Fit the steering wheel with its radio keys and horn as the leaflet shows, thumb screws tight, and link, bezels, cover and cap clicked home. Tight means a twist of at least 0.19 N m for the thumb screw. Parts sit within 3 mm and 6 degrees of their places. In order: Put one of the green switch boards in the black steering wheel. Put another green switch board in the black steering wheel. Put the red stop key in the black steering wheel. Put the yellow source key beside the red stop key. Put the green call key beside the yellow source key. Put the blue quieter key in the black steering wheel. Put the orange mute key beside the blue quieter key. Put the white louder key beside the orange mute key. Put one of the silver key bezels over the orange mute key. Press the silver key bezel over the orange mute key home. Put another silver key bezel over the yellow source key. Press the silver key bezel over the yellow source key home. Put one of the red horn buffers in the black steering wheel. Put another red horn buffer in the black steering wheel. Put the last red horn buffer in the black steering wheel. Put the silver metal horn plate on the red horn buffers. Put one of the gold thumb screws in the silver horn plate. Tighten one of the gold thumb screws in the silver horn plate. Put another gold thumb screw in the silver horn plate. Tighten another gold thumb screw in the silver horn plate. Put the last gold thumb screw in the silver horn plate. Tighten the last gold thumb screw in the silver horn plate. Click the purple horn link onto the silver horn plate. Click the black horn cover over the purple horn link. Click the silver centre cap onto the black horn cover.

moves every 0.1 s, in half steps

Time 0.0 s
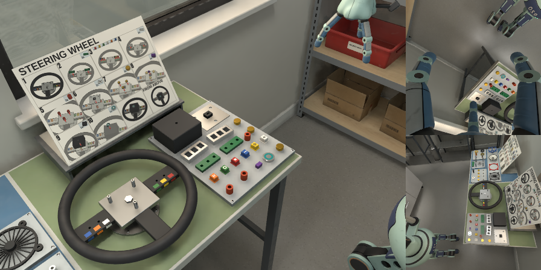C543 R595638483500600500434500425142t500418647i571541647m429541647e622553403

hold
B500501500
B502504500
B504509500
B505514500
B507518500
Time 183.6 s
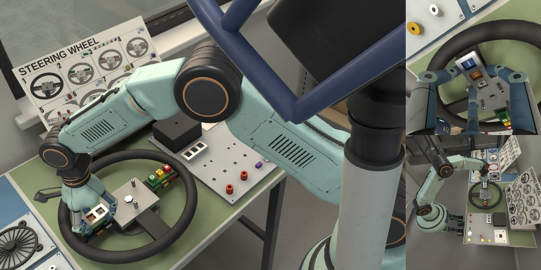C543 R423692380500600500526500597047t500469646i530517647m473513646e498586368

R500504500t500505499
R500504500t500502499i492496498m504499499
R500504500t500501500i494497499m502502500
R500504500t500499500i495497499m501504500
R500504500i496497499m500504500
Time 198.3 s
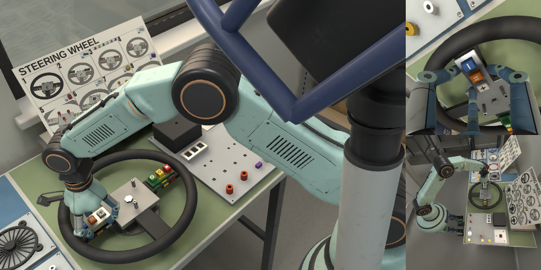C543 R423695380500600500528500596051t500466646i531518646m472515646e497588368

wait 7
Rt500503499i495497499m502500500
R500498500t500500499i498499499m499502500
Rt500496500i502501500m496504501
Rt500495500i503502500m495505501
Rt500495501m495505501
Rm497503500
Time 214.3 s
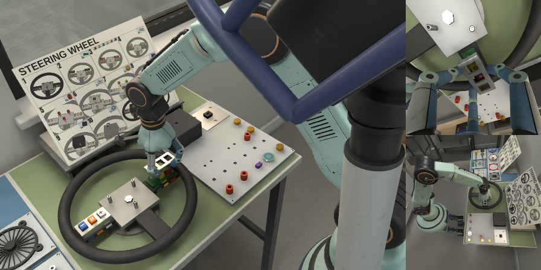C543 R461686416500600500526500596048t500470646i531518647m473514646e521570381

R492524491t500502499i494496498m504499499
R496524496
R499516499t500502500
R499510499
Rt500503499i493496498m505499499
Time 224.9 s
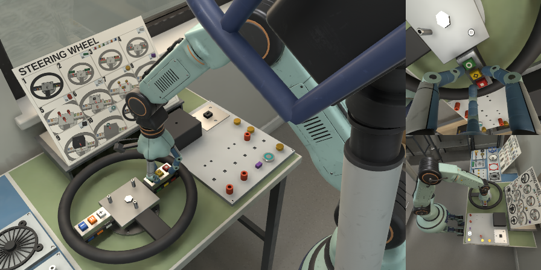C543 R460691416500600500528500596039t500473647i524513647m475513647e518573382

Rt500501500i499500500m501500500
Ri499500499m502500499
Rt500495500i504503499m497503499
Rt500492499i507504499m494504499
Rt500492500
Rt500496500
hold
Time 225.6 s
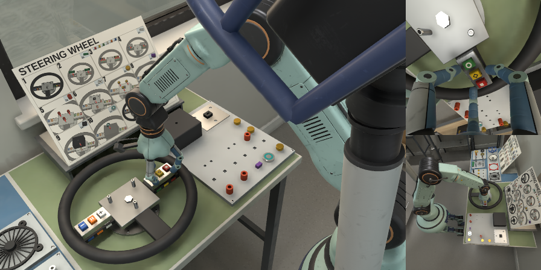C543 R460691416500600500528500596053t500465647i530517646m470517646e518573383

hold
Rt500496500i503502500m496502500
R499500496
R497500494i503502500m497502500
R497502494
R499504496
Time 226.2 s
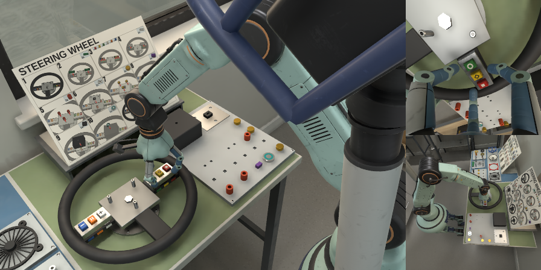C543 R460691415500600500528500596061t500461647i533519646m467519646e518573382

R499508499
R499510499
R500512500
R500512500
R500512500
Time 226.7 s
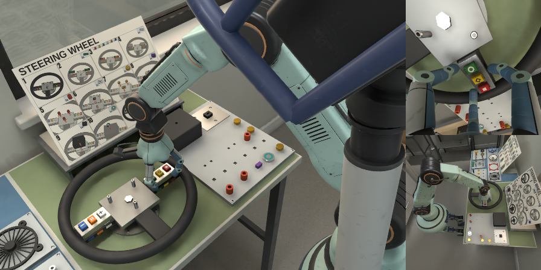C543 R460694415500600500528500596062t500461647i534519646m467519646e517574383

R500510500
hold
hold
hold
Rt500505500i496498500m504498500
hold
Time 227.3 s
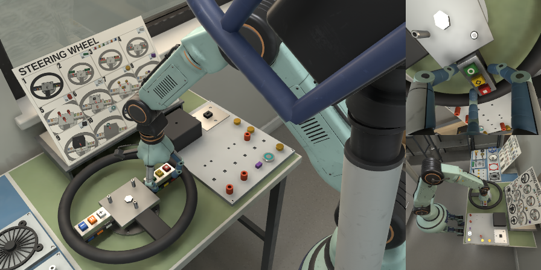C543 R460695415500600500528500596059t500463647i532519646m468519646e516574383

Ri496498500m504498500
Rt500502499
Rt500504499i496497499m504498499
hold
Rt500506499i494497499m506497499
hold
hold
Rm504499499
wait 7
R499498501
hold
R500496503
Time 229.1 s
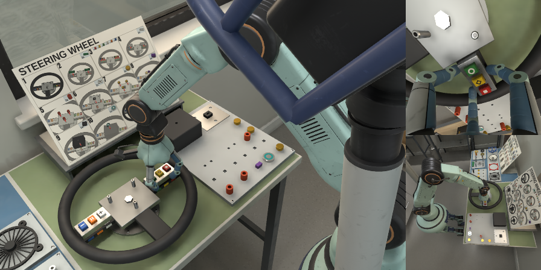C543 R460695415500600500528500596052t500465647i530518647m471515646e516574383

R500494503
R499494501500500500500
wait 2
R499498501500500500500
hold
Rt500503499i495497498m502500499
Ri496497498
hold
Rt500504499i495497499m503500500
Ri495497499
hold
Rt500502499i497498499m501502500
R499500501t500498500i501500500m497504500
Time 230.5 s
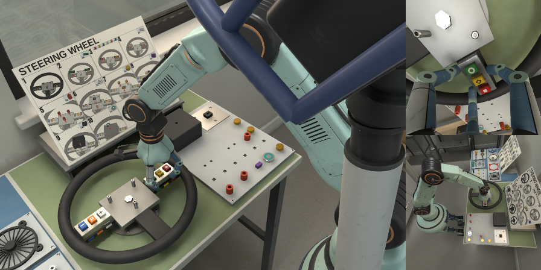C543 R460695415500600500527500596051t500466647i530518647m472514646e516574383

Rt500496500i503501500m495505500
Rt500496500i503502500m495505500
Rt500496500m496504501
hold
Rt500498500m500501500
hold
Rt500501500
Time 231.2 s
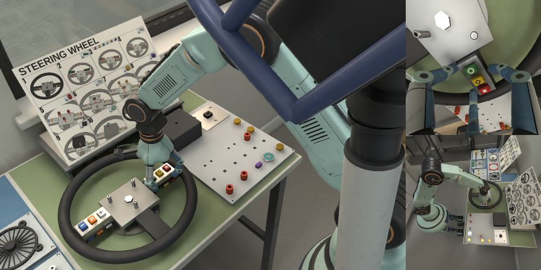C543 R460695415500600500528500596063t500460647i534520647m466520647e516574383

R500496500
R500490500
R500478500
R503468500
R513464499500496500500
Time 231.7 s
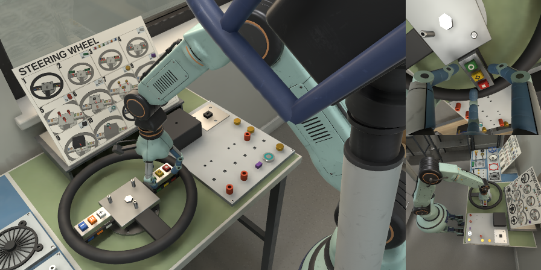C543 R460690415500600500528500596062t500461647i534520647m466520646e518572382

R527468497500490500500t500506500i495497500m505497500
R553480495500482500500t500512500i490494500m510494500
R578494493500474500500t500512500i490494500m510494500
R591502495500468500500t500504499i495497499m504497499
R592502493499468499500t500512496i485491494m515491494
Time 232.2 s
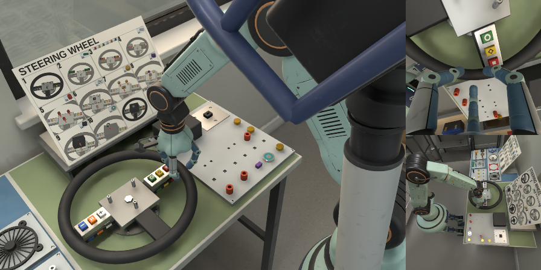C543 R476686414499600500508500600040t500472646i525514647m475515646e529564378

R589504493499468499500t500504499i495497499m504497499
R589506493500468497500t500512496i486492494m514492494
R587508493501468499500t500496502i504502503m495503503
R579514494500470500500i506503503
R561528495499482499500
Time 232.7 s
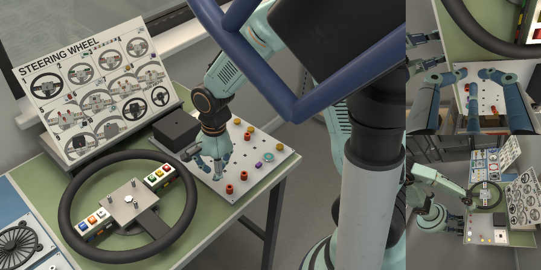C543 R500689412499600500479500598028t500477645i518510645m481511645e541558375

R543540496
R528544498
R518538499
R513528499
R506516500
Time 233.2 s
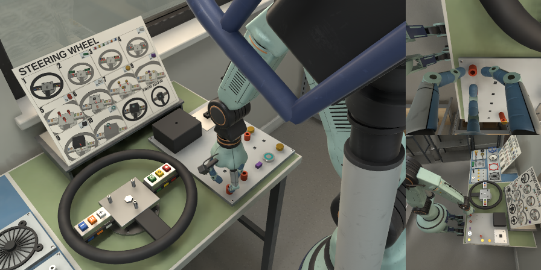C543 R507698411500600500476500597035t500474646i522513647m478513646e538561380

R503508500
hold
hold
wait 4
R499504499
R499508499
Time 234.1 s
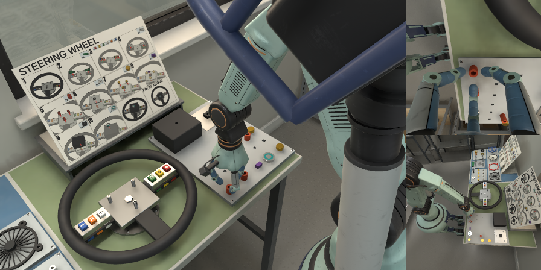C543 R507700411500600500477500597035t500474646i522513647m478513646e537561380

R500512500
R500512500
R500512500
R500512500
R500512500
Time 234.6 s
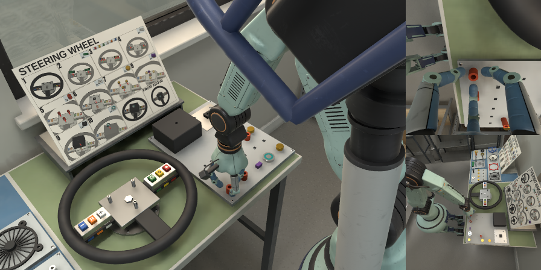C543 R507703411500600500477500597035t500474646i522513647m478513646e535563382

R500510500
R500508500
hold
R500502500
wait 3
Rt500504500i496498500m504498500
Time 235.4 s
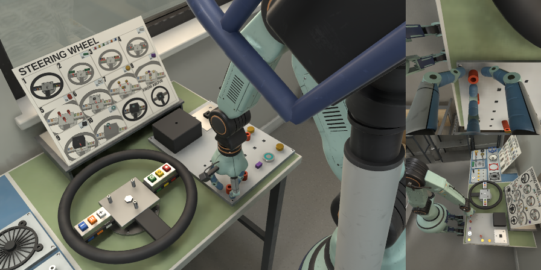C543 R507705411500600500477500597035t500474646i522513647m478513646e534564383

hold
Rt500504500i495498500m504498500
Rt500504500i495497500m504498500
Rt500504500i495497500m504498500
Rt500504500i495497500m504498500
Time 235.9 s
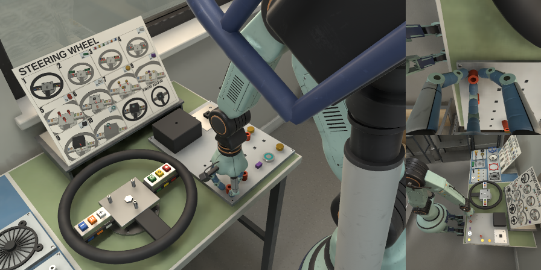C543 R507705411500600500477500597024t500480646i517510647m482510646e534564383

Rt500504500i495497500m504497500
Rt500504500i495497500m504497500
Rt500502500i499499499m500499500
Rt500502499i495497497m504498498
Rt500506497i491495494m508495495
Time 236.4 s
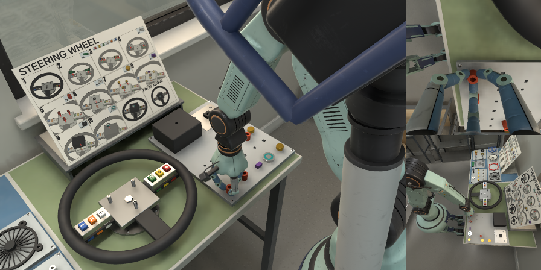C543 R507705411500600500477500597016t500483647i513508647m485509647e534564383

Rm509495495
Ri492495496m508496496
hold
Rt500506497i493495497
hold
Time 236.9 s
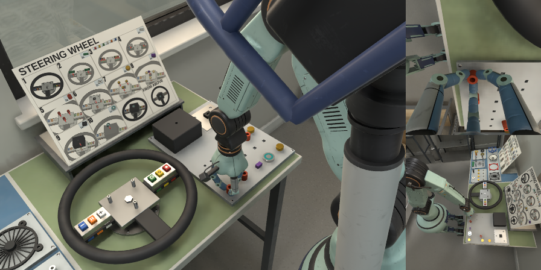C543 R507705411500600500477500597015t500484646i512507646m486508646e534564383

hold
hold
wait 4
R500498500
R500494500
R500486500
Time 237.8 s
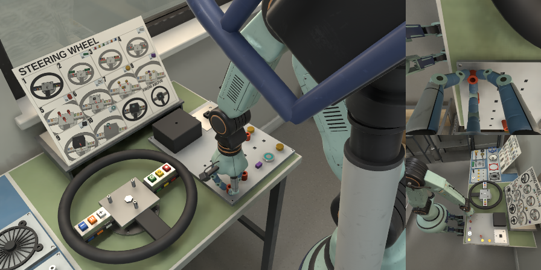C543 R507704411500600500477500597015t500484646i512507647m486508646e534564383

R500478500
R500470500
R499464501
R494456500
R490450498
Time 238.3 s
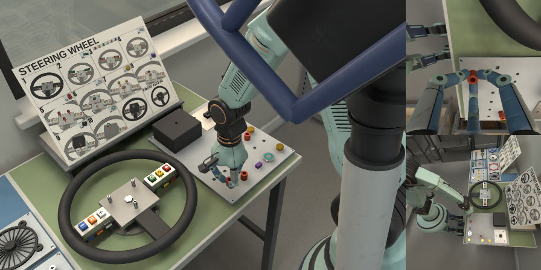C543 R507695411500600500477500597015t500484646i512507647m486508646e540559378

R483446497
R472448496i493494496m507495497
R451464491
R431482488
R417494487
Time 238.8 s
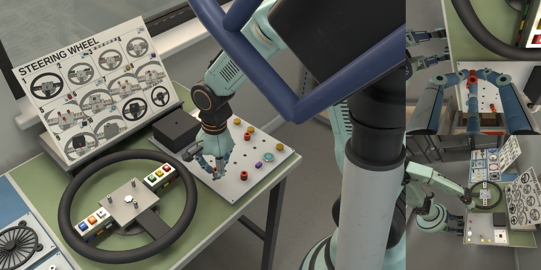C543 R496684409500600500477500597015t500484646i512507647m486508646e542557372

R413498486499500501500
R409500484
R409500484
R410500485
R408500487
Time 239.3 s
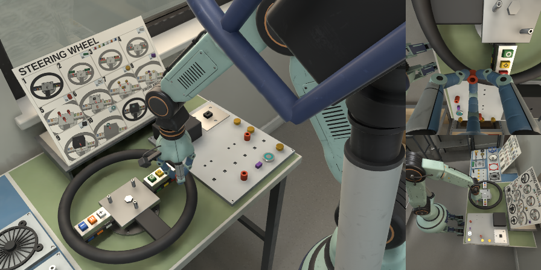C543 R472684405500600499477501597014t500484646i512507647m486508646e529563375

R411500487497500503500
R413500486
R413500486
R416502486
R421500486
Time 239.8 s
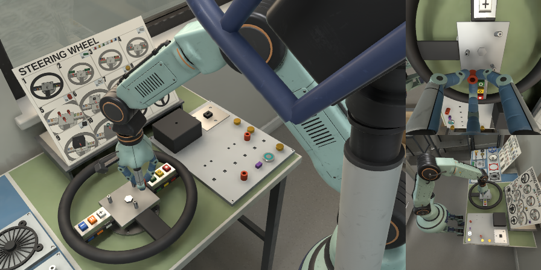C543 R448684401500600498477502597014t500484646i512507647m486508646e515572376

R425500487
R435500489500500503500
R444500492
R455500493
R463504493
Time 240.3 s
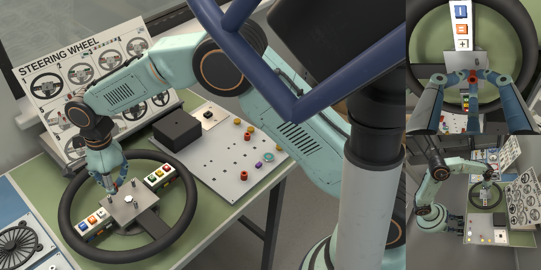C543 R431684398499600498477502597014t500484646i512507647m486508646e505581376

R476512498
R486516499
R494516500499500501500
R499508499
R500504500
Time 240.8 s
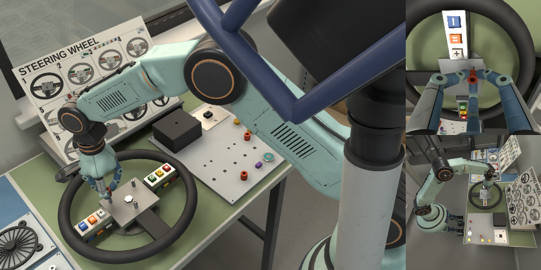C543 R428687398499600497477502597014t500484646i512507647m486508646e502584376

hold
Ri494494496
hold
hold
hold
hold
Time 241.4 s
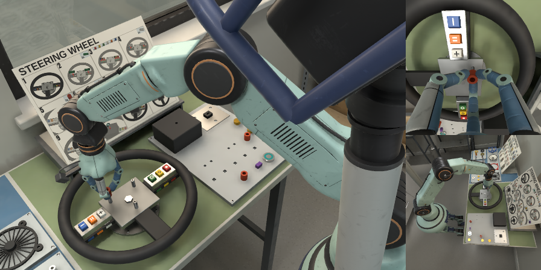C543 R428687398498600497477502597014t500483646i512506646m487508646e502584376

R501502499504500499500
R501502499507500496500
R501504499
R500506500
R500506500
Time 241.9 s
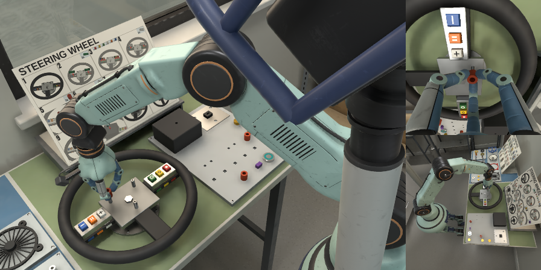C543 R428688398500600501477499597014t500483646i512506646m487508646e501585375

R500506500
R500506500
R500506500
R500506500
R500506500
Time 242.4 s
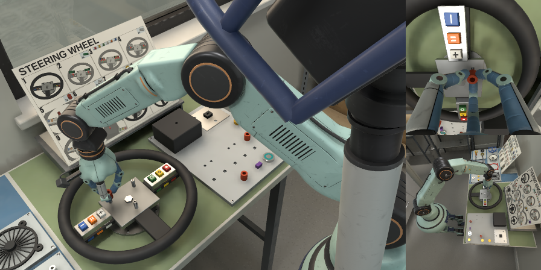C543 R428690398500600501477499597014t500483646i512506646m487508646e501586376

R500506500
R500506500t500507497i494495497m505495497
hold
hold
hold
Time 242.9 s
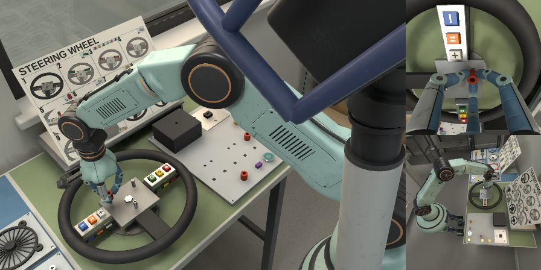C543 R428691398500600501477499597014t500483646i512506646m486507646e501586376

hold
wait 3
R500506500
R500510500
R497512500
R497510500
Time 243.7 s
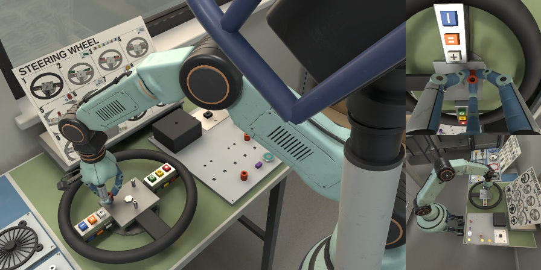C543 R428692398500600501477499597015t500483646i512506647m486507646e500587376

R500508500
R500508500
R500508500
R500508500
hold
